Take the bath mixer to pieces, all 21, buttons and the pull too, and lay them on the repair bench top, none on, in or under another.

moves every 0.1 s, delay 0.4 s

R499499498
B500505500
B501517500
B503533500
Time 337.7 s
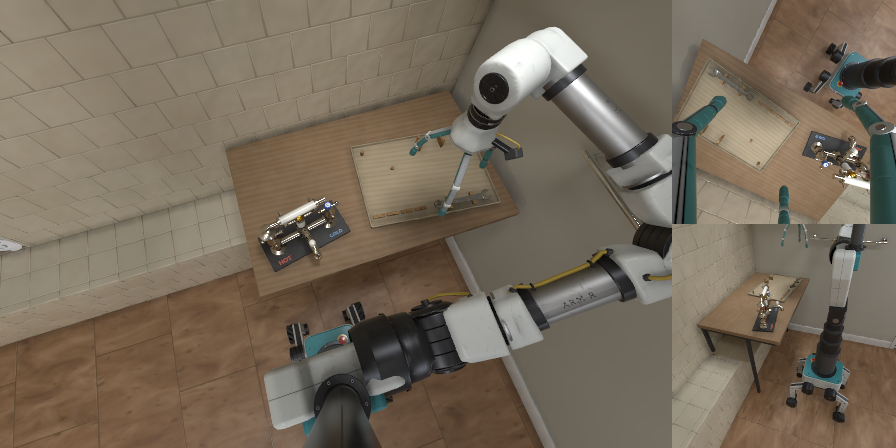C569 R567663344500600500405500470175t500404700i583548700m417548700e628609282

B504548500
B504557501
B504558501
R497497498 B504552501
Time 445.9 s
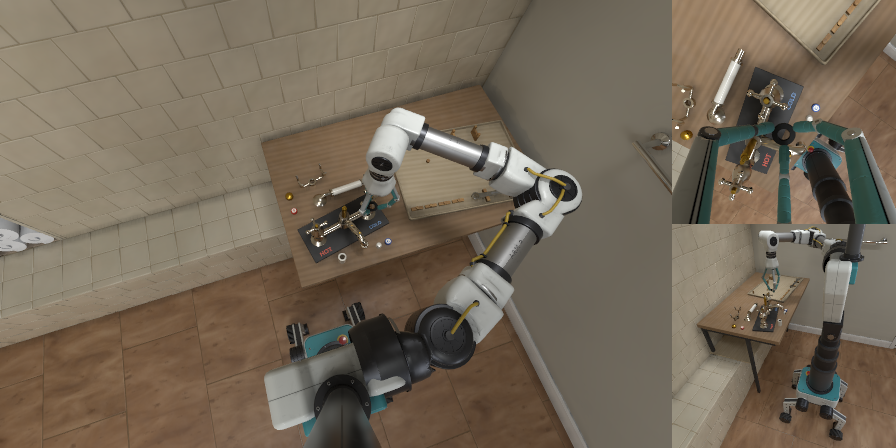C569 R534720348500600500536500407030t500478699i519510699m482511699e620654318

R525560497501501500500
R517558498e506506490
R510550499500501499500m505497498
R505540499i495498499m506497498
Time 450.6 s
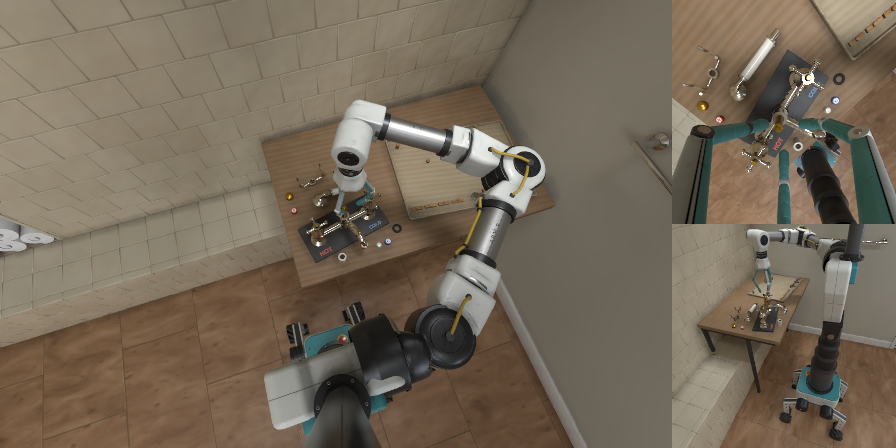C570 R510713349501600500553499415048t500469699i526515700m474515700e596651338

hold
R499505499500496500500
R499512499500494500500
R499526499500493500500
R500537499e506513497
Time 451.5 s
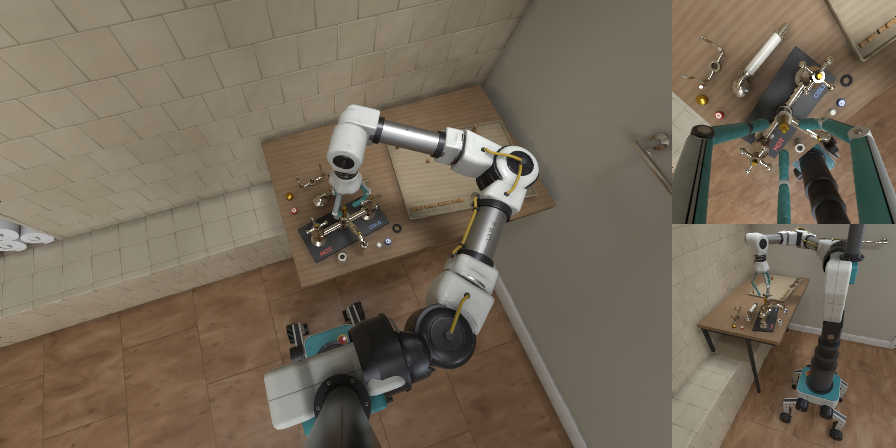C569 R508719349500600500559500419048t500469699i526515700m474515700e596654338

R499520498
R499514499t500502500i497498500m503498500
Rt500508500i492496500m508496500
Rt500512500i490494500m510494500
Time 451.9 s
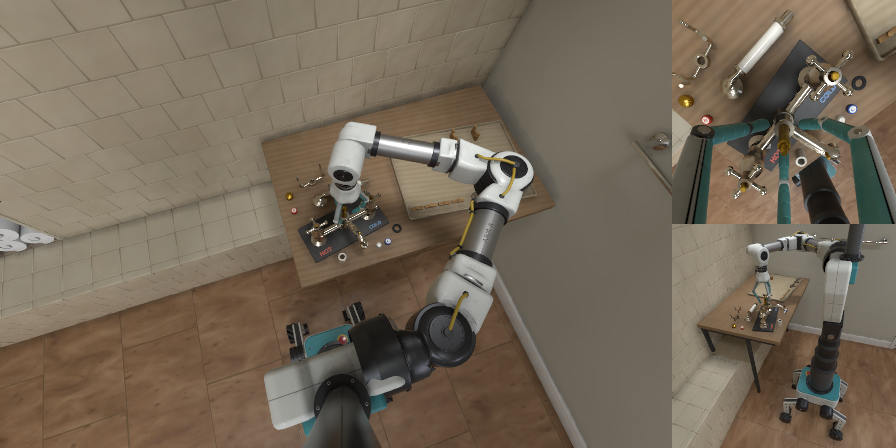C570 R509733349500600500560500420048t500469699i526515700m474515700e596659337

Rt500508498i490494497m510494497
Rt500517494i476486490m523486490
Rt500527489i463479482m536479482
Ri464480483m534481484
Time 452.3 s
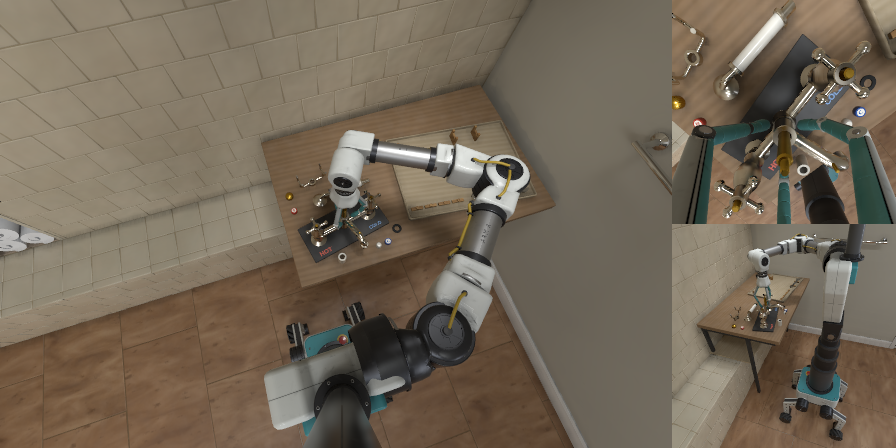C569 R509738349500600500560500420036t500475699i521512700m479512700e596661337

Rt500520493i471483487m527485488
Rm527484488
R499493499
R499487499
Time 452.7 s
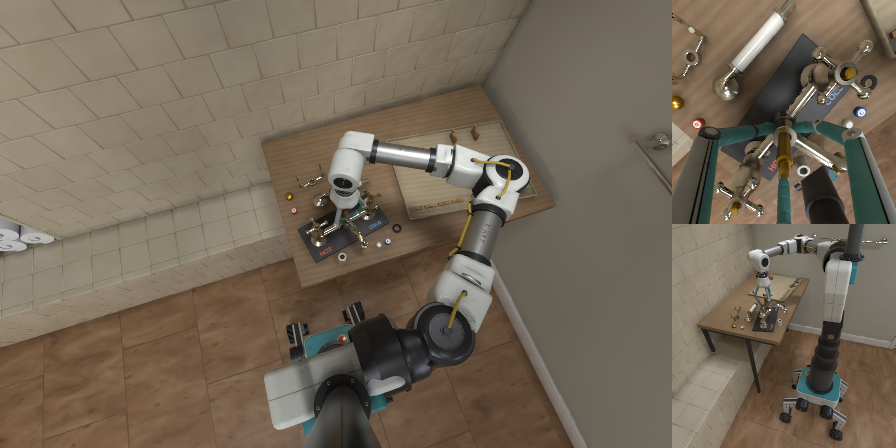C570 R509739349500600500560500420027t500480698i518511699m483510699e596661337

R499475499
R499463498t500523492i467480484m532482485
R499448498t500526490i463478481m536480482
R499437499t500529489i460476479m540478480e501474500
R499434499500498500500e500473500
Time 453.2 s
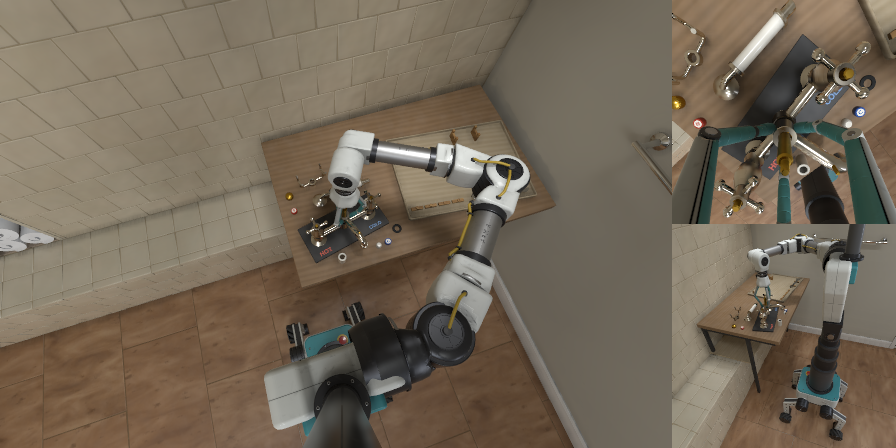C570 R509736349500600500560500420027t500480698i518511699m483510699e596660337

R497440501500493500500i460475479e497475501
R488454509500478500500i460474478m539477479e489481505
R478469519499460499500t500524491i463476481m536479482
R465484531499446499500t500519494i469480486m530483487
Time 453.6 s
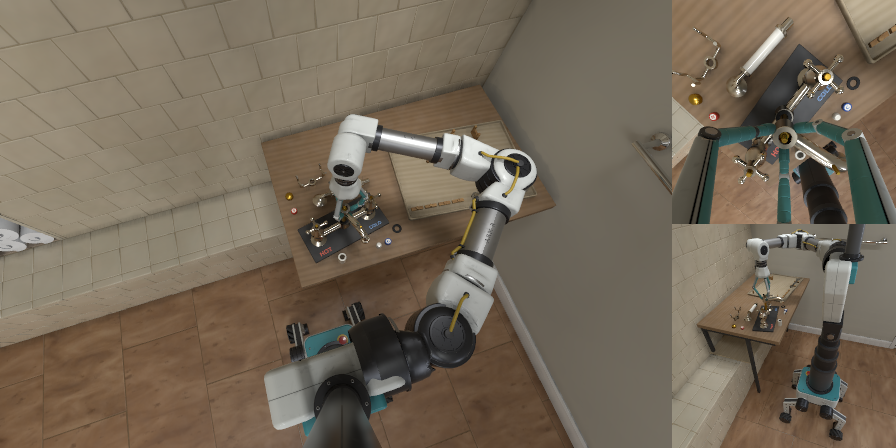C570 R509718348500600500560500420027t500482697i518512699m483511699e596652337

R455496539500439499500t500523492i465477483m534481484
R450507544500438499500t500526491i461475480m538479481
R449513545500439500500t500528490i459474478m540477479
R450519545501441500500
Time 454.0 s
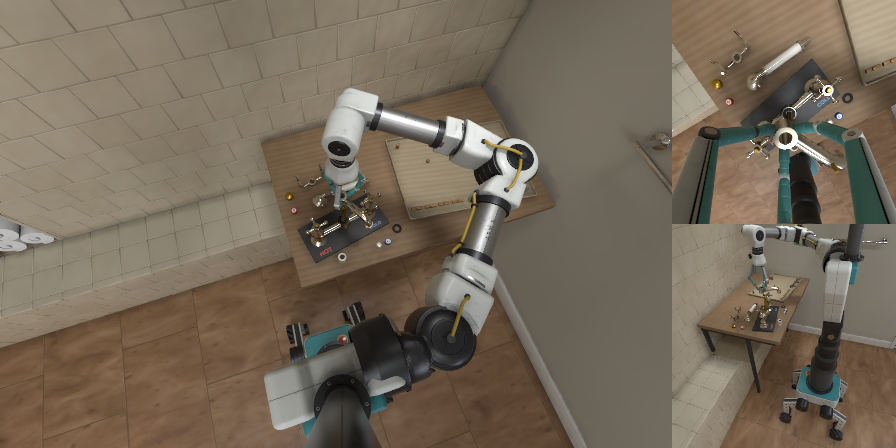C569 R503705354500600500585500447027t500481697i518511699m483510699e589647341

R450523544501443500500
R452527544501444500500
R452530543501445500500
R455536541501446500500
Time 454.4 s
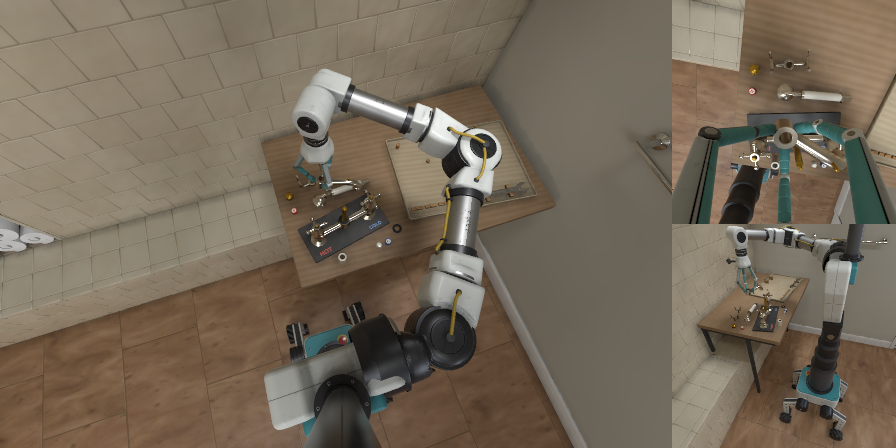C570 R486709369500600499599500514027t500481697i518511699m483510699e571649347

R457540539502447500500
R461546535502448500500
R465550532502451501500
R473555524502456501500
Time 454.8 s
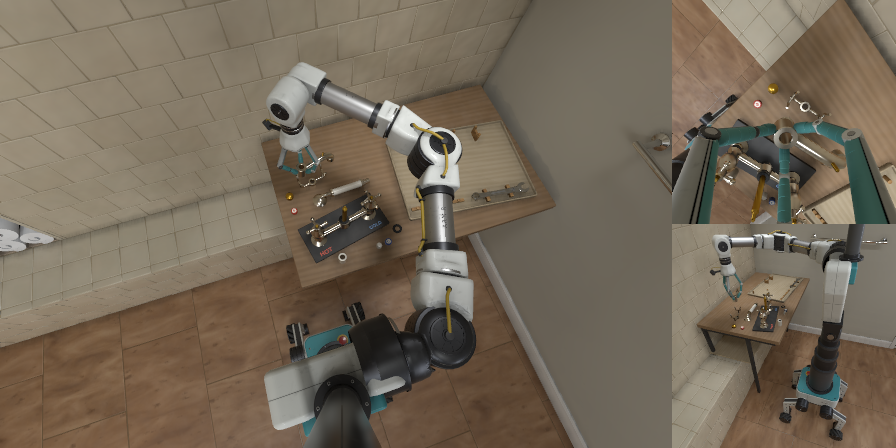C570 R471719383500600498571501570027t500481697i518511699m483510699e552653349

R482557517502463500500
R490552508502476500500
R496542503502487500500
R499531500
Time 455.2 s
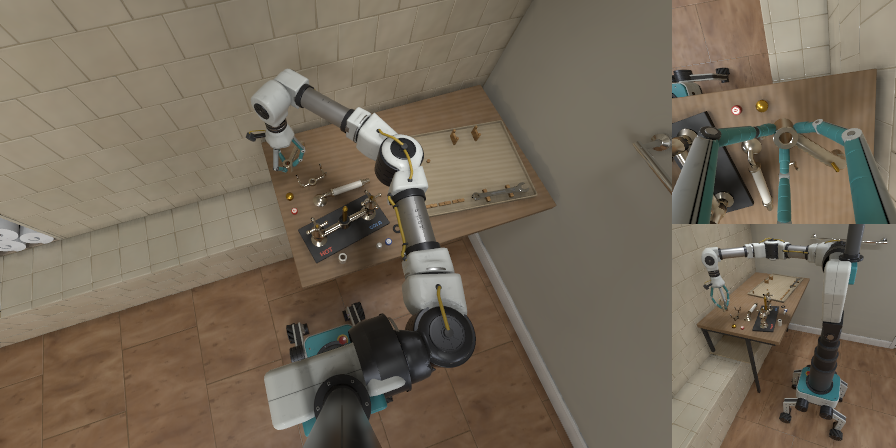C570 R459736394500600498522502597027t500481697i518511699m483510699e535660348

R500524499
R500517499
R500513499
R500507499
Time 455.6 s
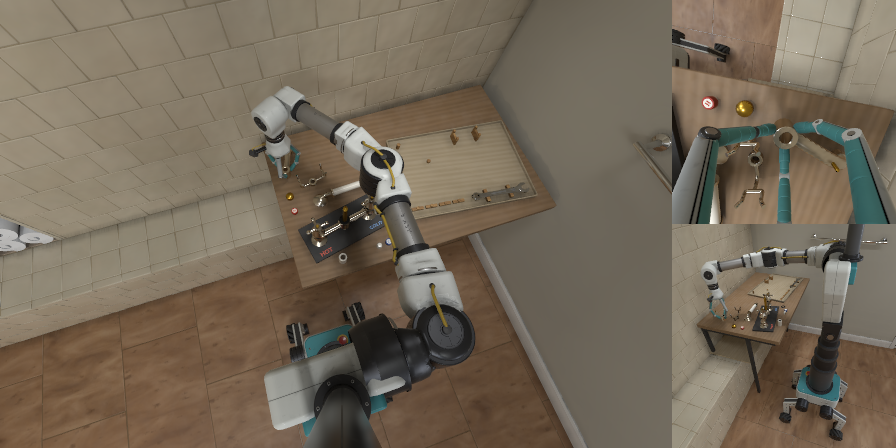C570 R457752397500600499501501600027t500481697i518511699m484510699e529668346

Rt500527490m540479479
hold
hold
hold
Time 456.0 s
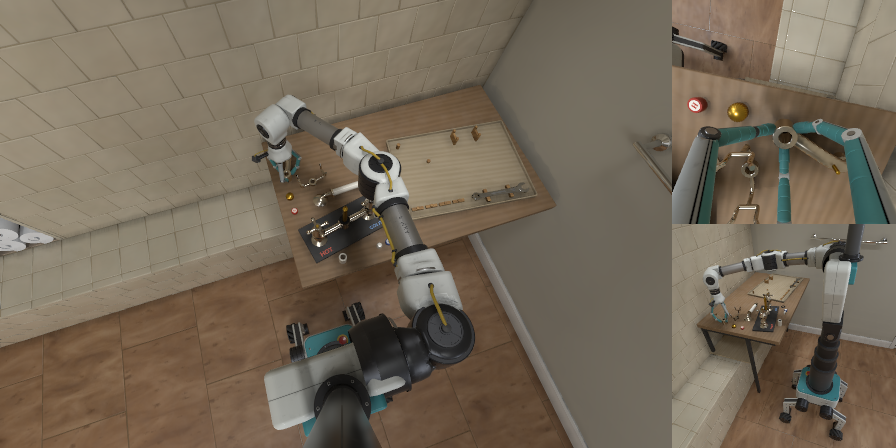C570 R457757397500600500500500600027t500481697i518511699m484510698e529671346

Rt500514496i478487491m521489492
Rt500501500i500500501m500500501
Rt500499500i501500500m499500500
Rt500499500i501501500m499501500
Rt500499499i501501499m499501499
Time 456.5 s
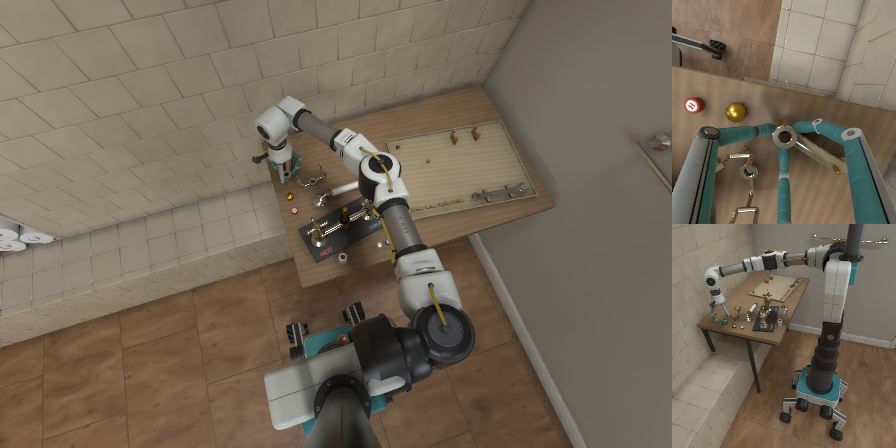C570 R457758397500600500501500600027t500480698i518510699m484510698e529671346

Rt500498499i501501499m498501499
Rt500497500i502501500m498501500
Ri503501500m497502500
Rt500498501i503501500m496502500
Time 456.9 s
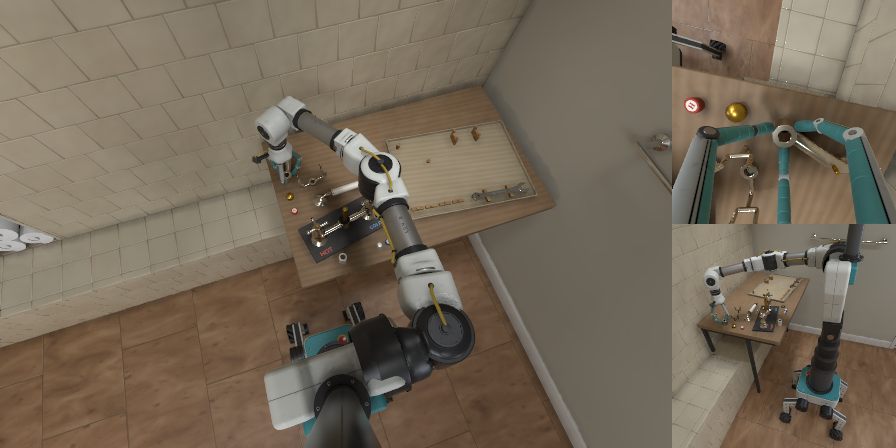C570 R457758397500600500501500600034t500477697i521512699m481512698e529671346

Rt500498501i502501500m497502501
R499495498t500498501m498501501
R499488498t500498501
R500474498t500498500i501501500m498501500
R501457498500501500500t500498500
R507446493500503500500
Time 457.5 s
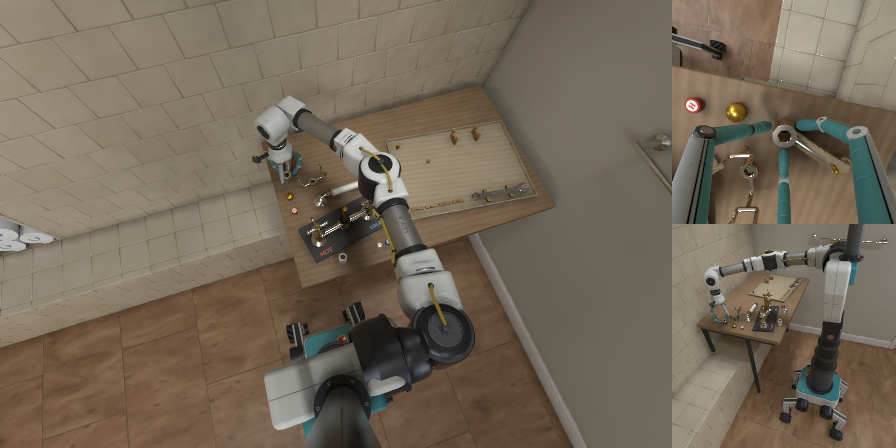C570 R457758397500600500501500600042t500473699i524513699m476514699e529671346

R515443484500506500500
R526447474500508500500
R535453466500509500500
R541460460499509500500
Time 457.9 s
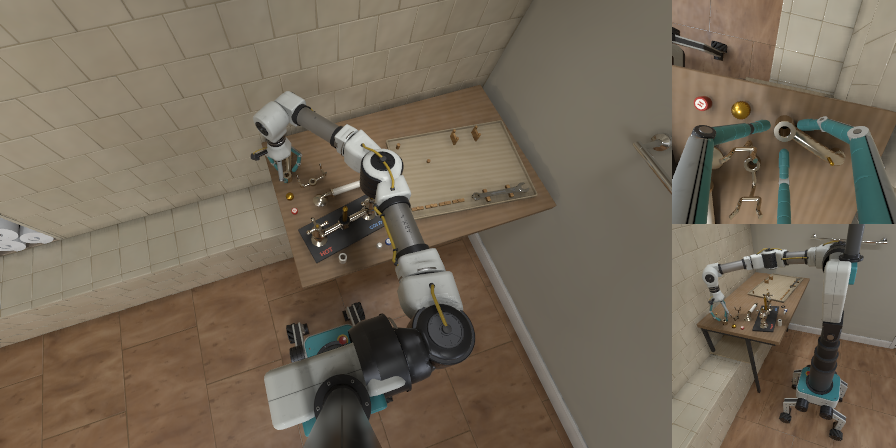C570 R457749397500600500501500600045t500471699i525514699m475515699e532665347

R544466457499510500500
R546470455499510499500
R547473454499510499500
R548476453499509499500e556489490
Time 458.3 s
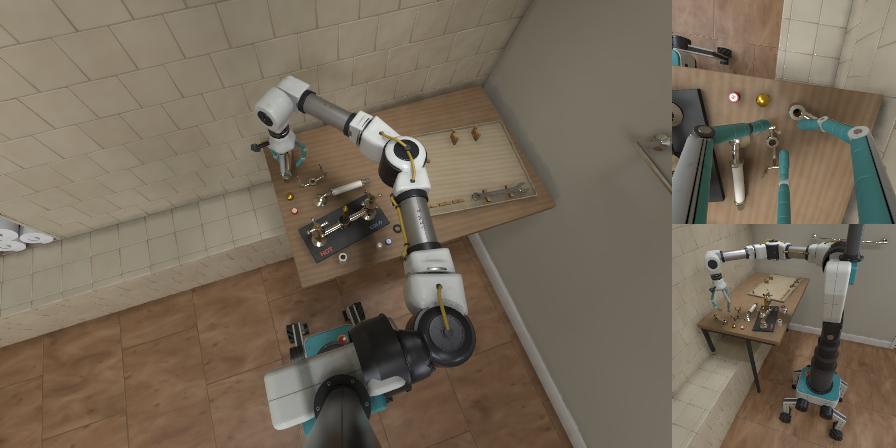C570 R465732389500600501510499600046t500471699i525514699m474515699e549658349

R548477453498510500500
R548480452498510500500
R548482452498510500500
R546485455499510499500
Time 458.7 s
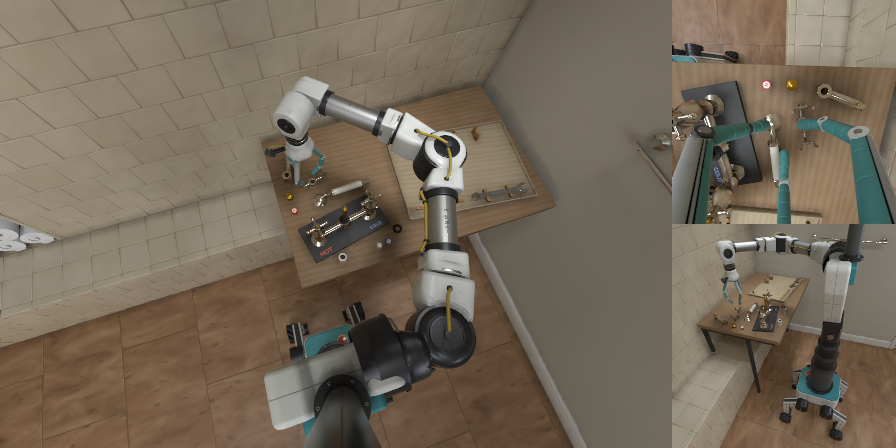C570 R481722375500600501521499598046t500471699i525514699m474515699e568654348

R542488459499510499500
R533492467499509499500
R523497476499507499500
R513500485499505499500
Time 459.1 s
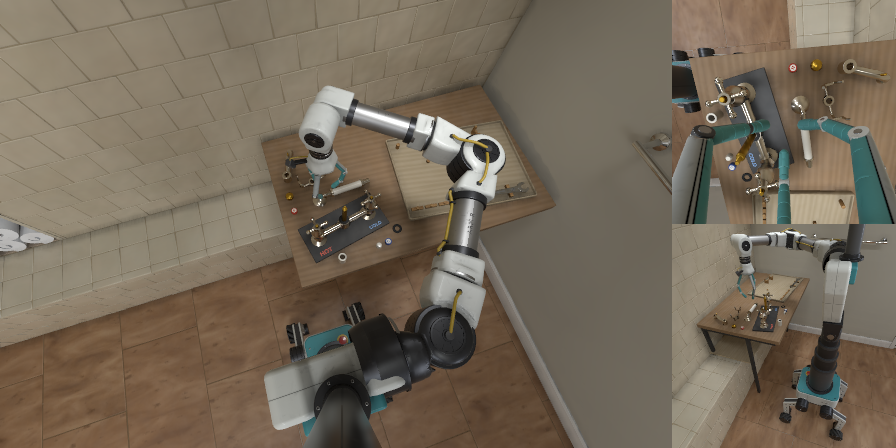C570 R497716360499600501532499595046t500471699i525514699m474515699e586651342

R506501492
hold
R500499498
hold
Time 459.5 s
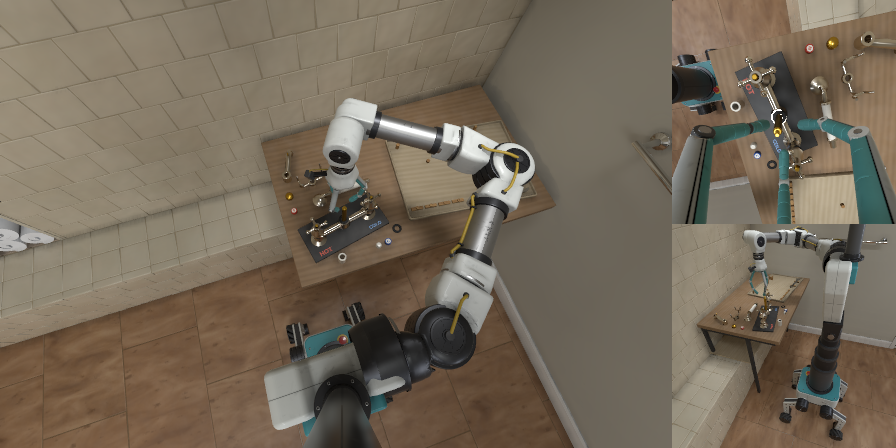C569 R507713350500600501541499591046t500471699i525514699m474515699e595651338

hold
R499507499
R499518499
R500537499
R500551499e505520497
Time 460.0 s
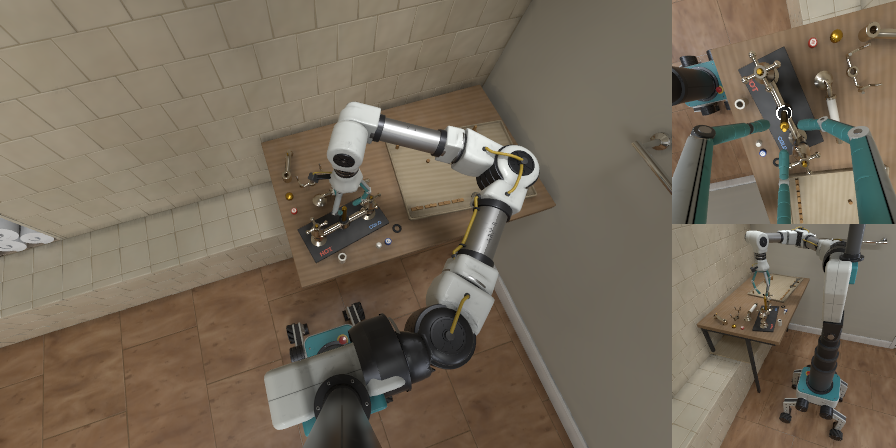C569 R509714349500600500542500591046t500471699i525514699m474515699e595651338

R500559498e504522497
R499558498
R499547498
R499535499
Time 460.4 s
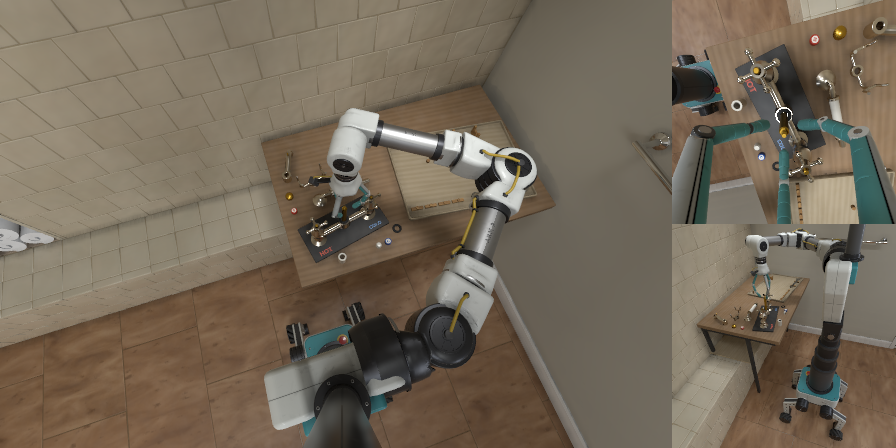C569 R509721349500600500542500591046t500471699i525514699m474515699e596654338

R499522499
R500514499
hold
hold
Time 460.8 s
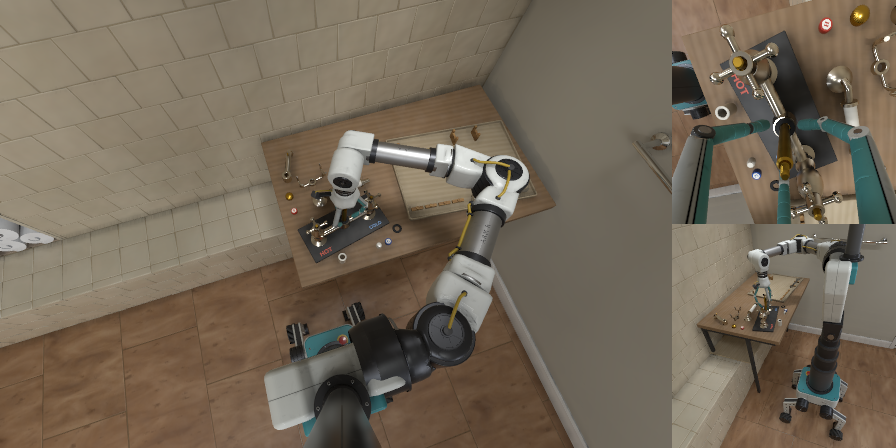C570 R509741348501600500542500591046t500471699i525514699m474515699e596662337

hold
R499499499t500502500i498499500m502499500
Rt500507500i494496500m507496500
Rt500500501i499500500m501499500
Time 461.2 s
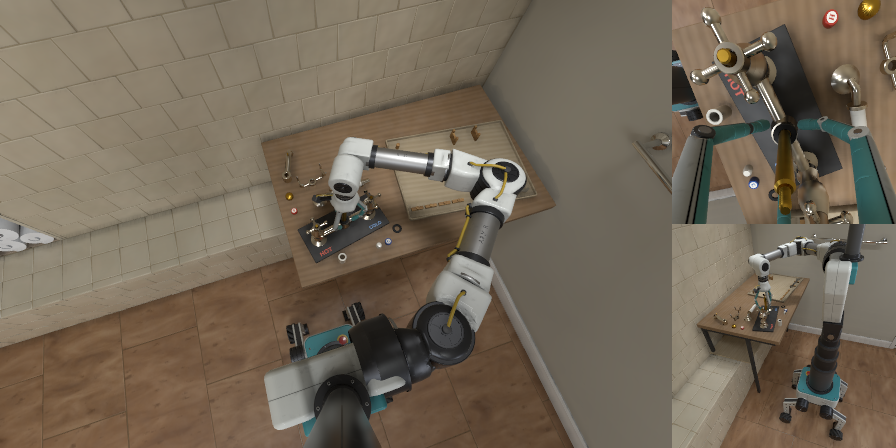C569 R509745349500600500542500591046t500471699i525514699m474515699e596664337

Rt500504499i494497498m506496498
Rt500505498i493496498m507496498
Rt500507499i493496499
hold
Rt500503500
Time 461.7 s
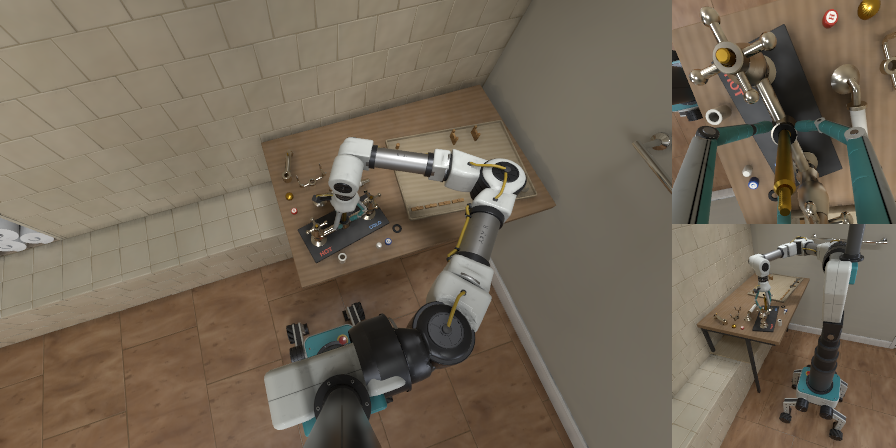C569 R509745349500600500542500591038t500474699i521512699m478512699e596664337

hold
R499498499
R499497499
R499495499
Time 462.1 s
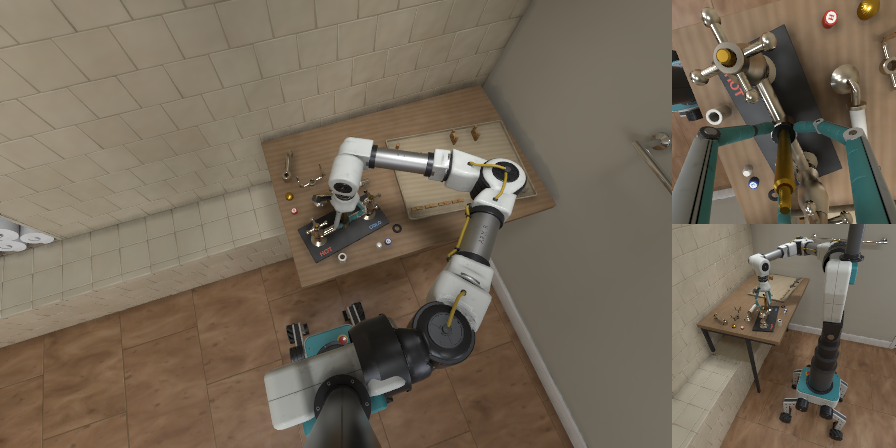C569 R509744349500600500542500591031t500478699i519511699m481511698e596664337

R500495498
R500495498
hold
hold
Ri495497498
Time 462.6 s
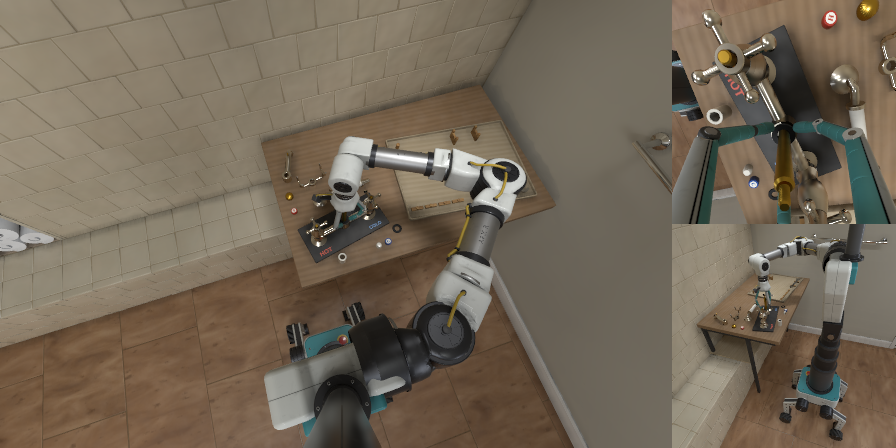C569 R509744349500600500542500591031t500478699i519511699m481511698e596663337

hold
hold
R499495499
R499489499
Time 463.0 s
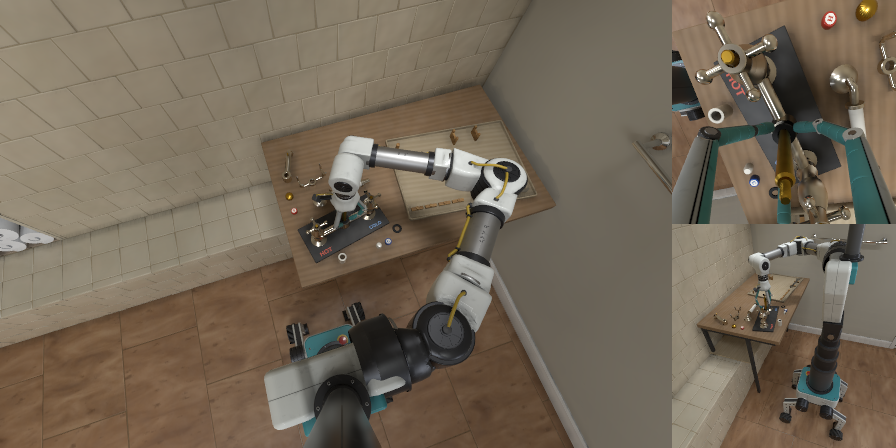C570 R509743348500600500542500591030t500478699i519511699m482511698e596663337

R499480499
R499470499i495498499
R499457499
R499445498
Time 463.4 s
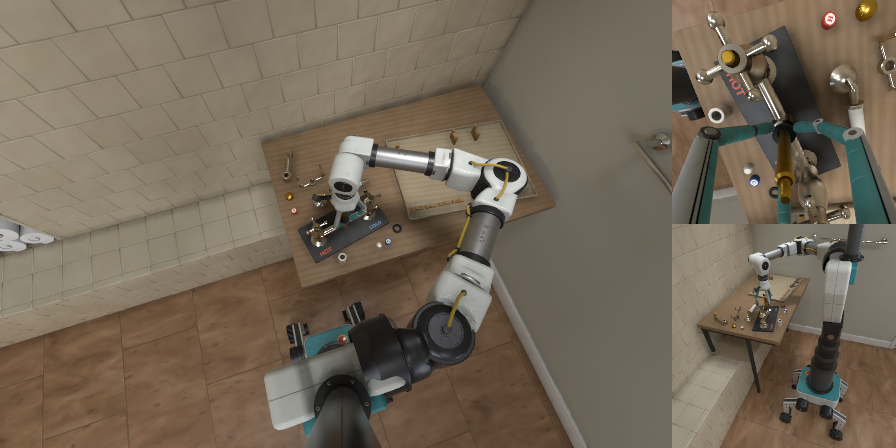C570 R509742348500600500542500591030t500478699i519511698m481511698e596663337

R499440498e502475500
R499443499e501475500
R499455505
R498470514i496497499
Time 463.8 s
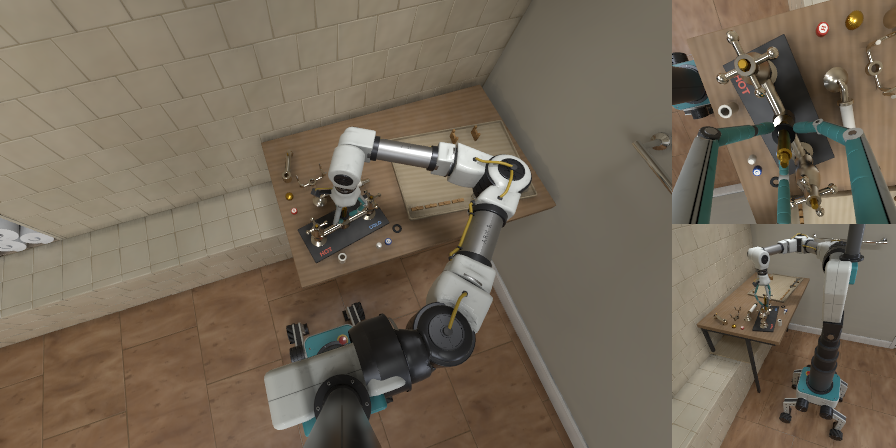C570 R509730349500600500542500591030t500478699i518511698m481511698e596658337

R497492528
R495510542
R494525550
R494533554
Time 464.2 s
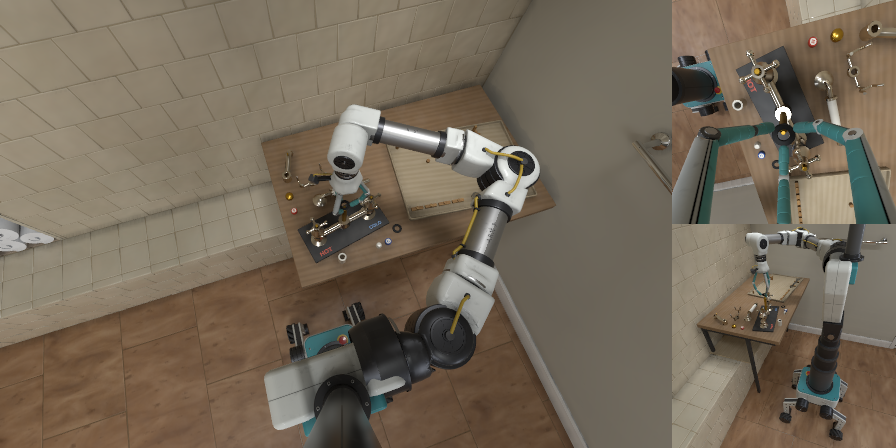C569 R509714350500600500542500591030t500478699i518511699m481511698e595651338

R494538553
R495541552
R495543551
R495545550
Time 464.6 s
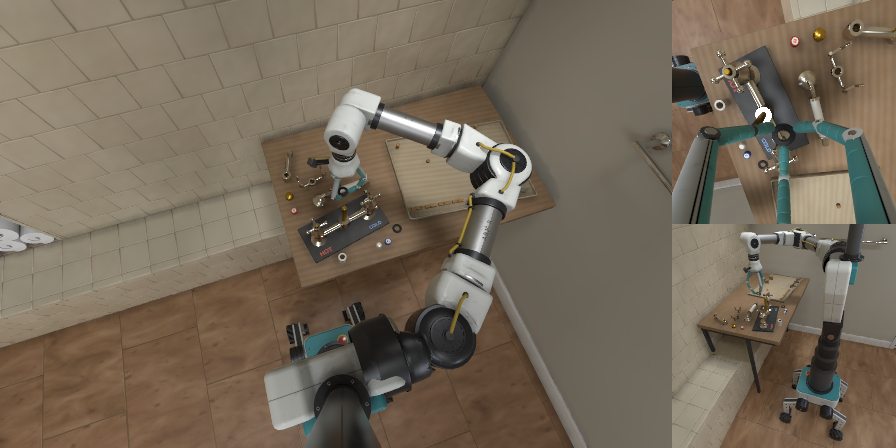C570 R507720365500600499542501591030t500478699i519511699m481511698e591654340

R495546548
R495548546
R496548542
R496547536
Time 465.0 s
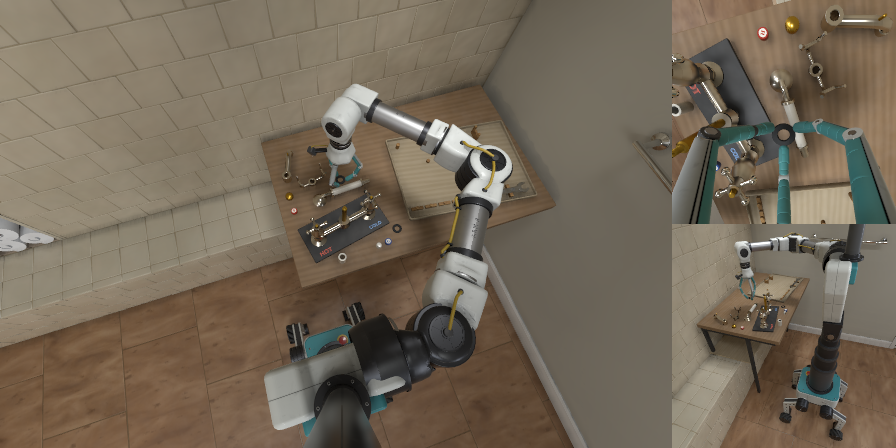C570 R505734383500600499542501591030t500478699i519511699m481511698e584660343

R497541526
R498535516
R499525508
R499517502501501500500
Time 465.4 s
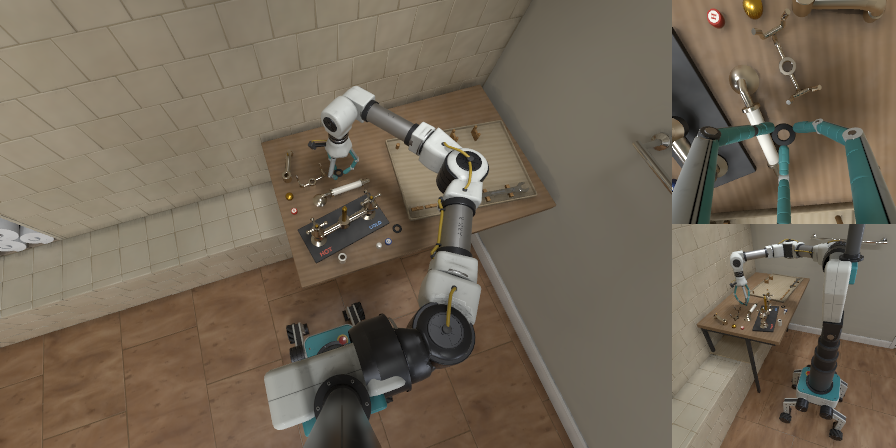C570 R504748396501600499542501591030t500478699i519511699m481511698e577665345

R499508500
hold
R499500498501500500500
hold
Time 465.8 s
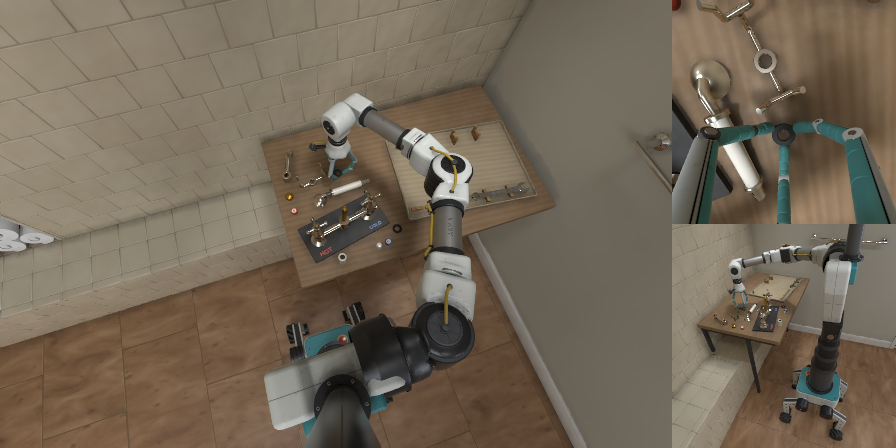C570 R504761402500600499543500590030t500478699i519511699m481511698e570672345

R500499499
hold
Rt500501500i497499499m502499500
Rt500499500i500500501m500500501
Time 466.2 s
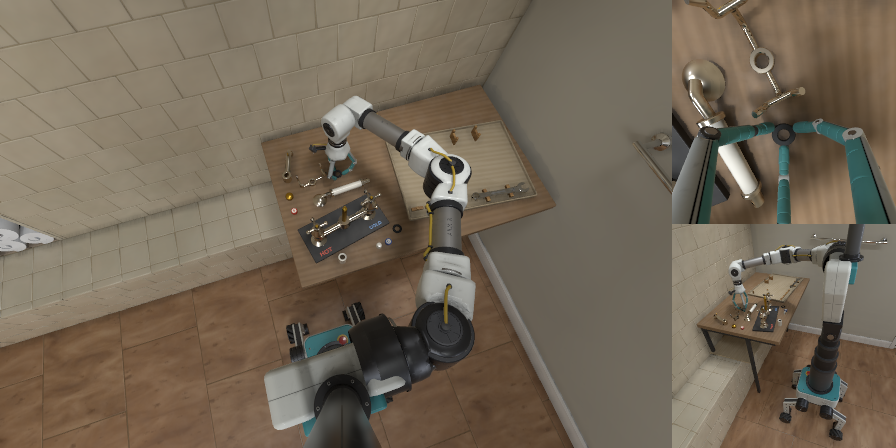C570 R503762402500600500543500590030t500478699i519511699m481511698e570672345

Ri501500500m499500500
Rt500498500i502501500m499501500
Rt500498500i502501499m498501499
Rt500497500i503502500m497502500
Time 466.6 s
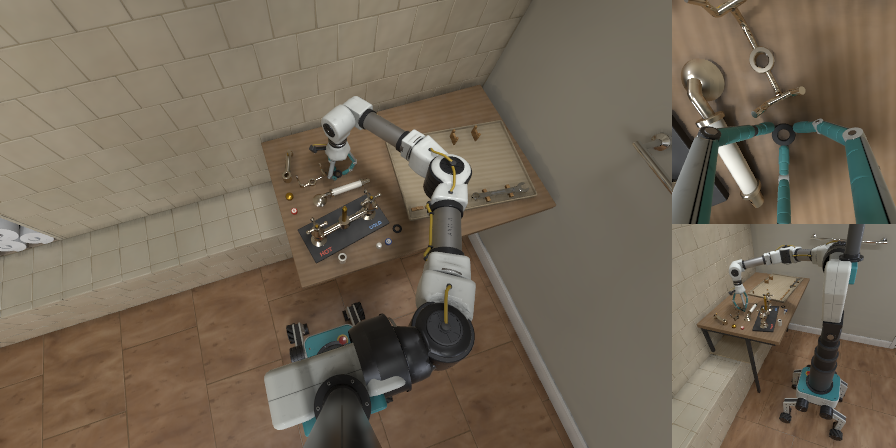C570 R504762402500600500543500590032t500477699i519511699m481511699e571672345

Rt500497500i503502500m497502500
Ri503502501m497502501
Rt500498501
Rt500499500
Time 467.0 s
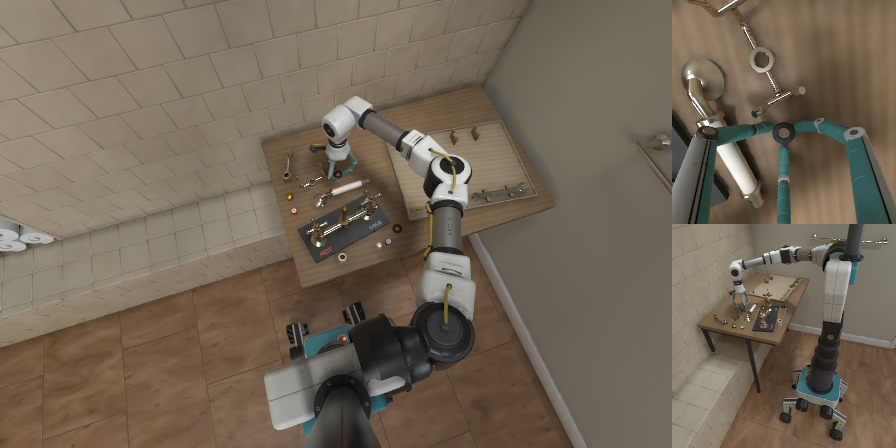C570 R504762402500600500543500590037t500475699i521512699m479512699e571672345

R499494498t500502499i497498499m503498499
R499485498t500511497i487492496m513492496
R498471494500499500500t500502500i497498499m503498499e505485501
R497455488t500509498i488493497m512493497
R494446476500498500500t500496502i506504503m494504503
R491443464500497500500
